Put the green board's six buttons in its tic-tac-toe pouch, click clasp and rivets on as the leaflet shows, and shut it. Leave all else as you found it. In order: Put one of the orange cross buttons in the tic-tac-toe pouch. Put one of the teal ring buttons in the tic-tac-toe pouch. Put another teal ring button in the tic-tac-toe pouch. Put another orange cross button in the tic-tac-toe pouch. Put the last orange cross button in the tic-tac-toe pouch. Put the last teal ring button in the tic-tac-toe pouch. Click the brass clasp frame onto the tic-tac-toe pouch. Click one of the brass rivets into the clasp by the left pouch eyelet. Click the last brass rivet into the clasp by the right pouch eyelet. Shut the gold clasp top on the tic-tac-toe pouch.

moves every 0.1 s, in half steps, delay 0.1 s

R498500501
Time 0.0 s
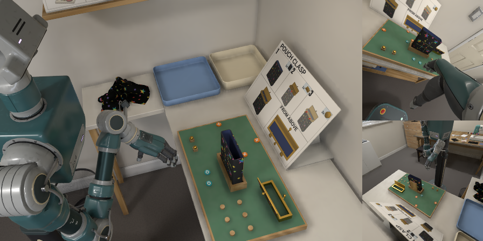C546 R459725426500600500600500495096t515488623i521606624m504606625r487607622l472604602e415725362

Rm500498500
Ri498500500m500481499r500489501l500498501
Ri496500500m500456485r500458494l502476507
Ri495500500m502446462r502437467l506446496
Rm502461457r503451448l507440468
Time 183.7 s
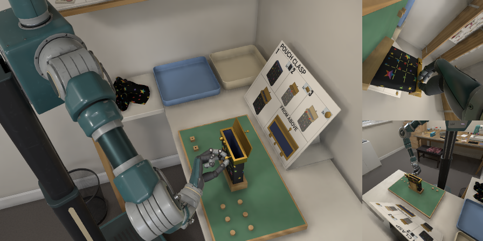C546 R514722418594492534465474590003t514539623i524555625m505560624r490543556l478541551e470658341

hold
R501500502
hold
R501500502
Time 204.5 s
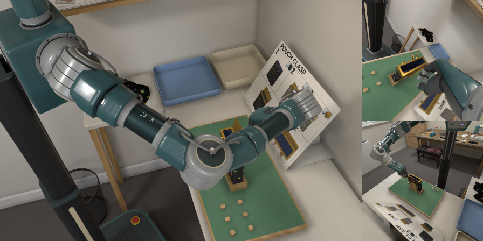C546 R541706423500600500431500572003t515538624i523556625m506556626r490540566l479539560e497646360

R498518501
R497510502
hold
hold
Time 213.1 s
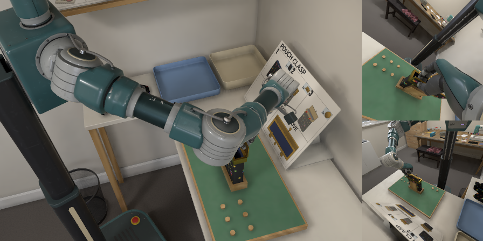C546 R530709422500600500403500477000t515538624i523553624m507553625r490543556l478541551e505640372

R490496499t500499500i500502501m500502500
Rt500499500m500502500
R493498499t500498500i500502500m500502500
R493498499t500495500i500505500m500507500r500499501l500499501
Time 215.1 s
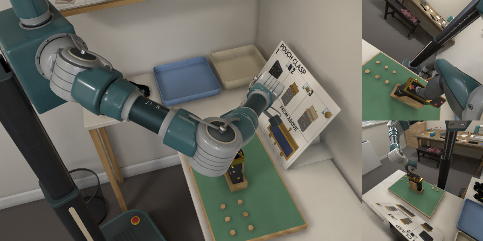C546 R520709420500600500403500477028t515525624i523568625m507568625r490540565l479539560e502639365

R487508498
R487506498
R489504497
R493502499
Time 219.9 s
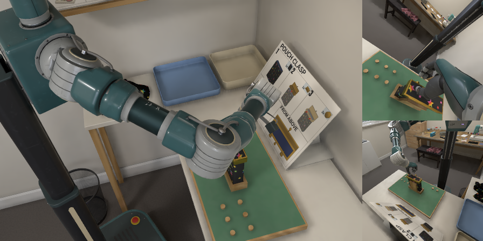C546 R518713420500600500403500477028t515525625i523568625m507568625r490540565l479539560e501641365

R496472500t500500499
R496468500t500501500
R496470500
R496474500t500501500
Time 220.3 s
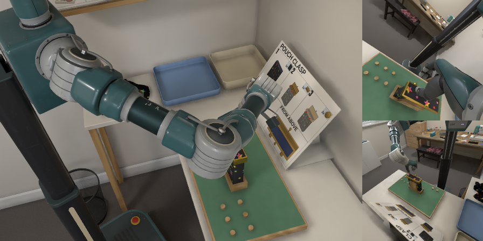C546 R518708419500600500403500477029t515524624i523568625m507568625r490540565l479539560e501639363

R498480501
R498484501
hold
hold
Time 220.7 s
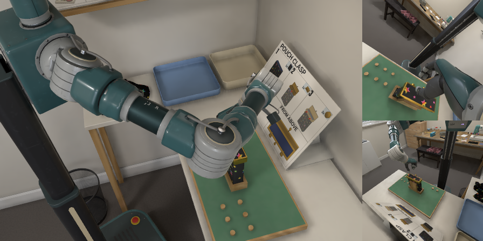C546 R518704420500600500403500477028t515525624i523568625m507568625r490540565l479539560e502638363

hold
R496494500t500497500i500504500m499503500
R495488498t500491500i500509500m499509500
R494480497t500486500i500514500m500514500
R492476493t500483500i500516500m500516500
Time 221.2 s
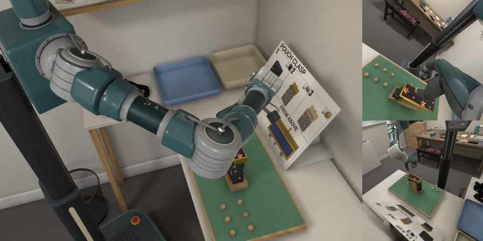C546 R518703419500600500403500477040t515519624i523574625m506575625r490540565l479539560e501637362

R489472492t500483500i500517500m500517500
R487472489t500482500i500515500m500517500
R484470484t500483499i500516500m500517500
R481470479t500488498i500511499m500512500
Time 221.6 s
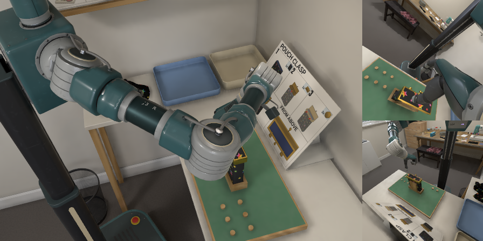C546 R516698417500600500403500477085t515497625i523596625m506597626r490540565l479539560e501635359

R478470473i500506499
R477472472
R473474469
R471476468
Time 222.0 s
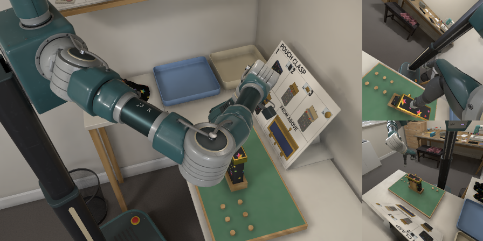C546 R512692412500600500403500477096t515488623i524605625m506606626r490540565l479539560e498631354

R469478465
R469478465
R469478465
R469478465
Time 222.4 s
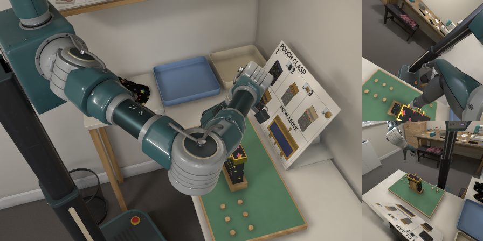C546 R507687405500600500403500477096t515488623i524605624m506606626r490540565l479539560e493626346

R470480464
R474480466
R476484470
R479486475
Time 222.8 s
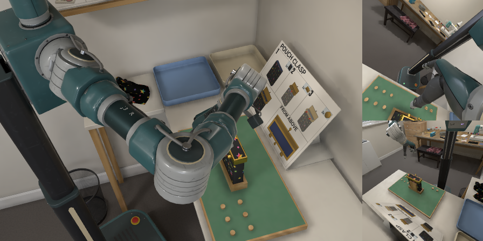C546 R501683398500600500403500477096t515488623i524605624m506606626r490540565l479539560e487621339

R481488479
R483490482
R486492487
R488494491
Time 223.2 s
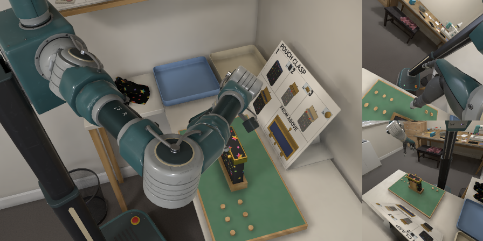C546 R498681393500600500403500477096t515488623i524605624m506606626r490540565l479539560e483617336

hold
hold
hold
hold
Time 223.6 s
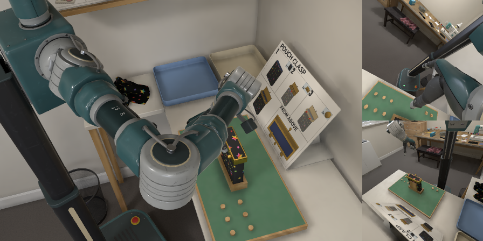C546 R497681392500600500403500477096t515488623i524605624m506606626r490540565l479539560e482616335

hold
hold
hold
hold
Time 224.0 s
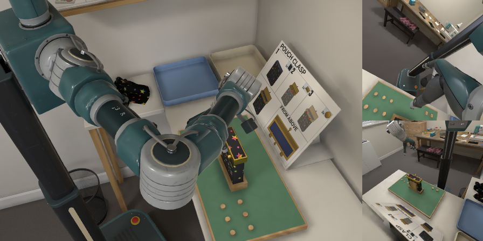C546 R497681392500600500403500477096t515488623i524605624m506606626r490540565l479539560e482616335

hold
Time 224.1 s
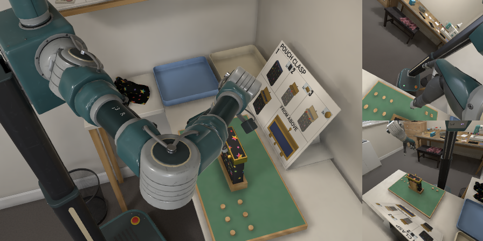C546 R497681392500600500403500477096t515488623i524605624m506606626r490540565l479539560e482616335

hold
hold
hold
hold
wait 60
done
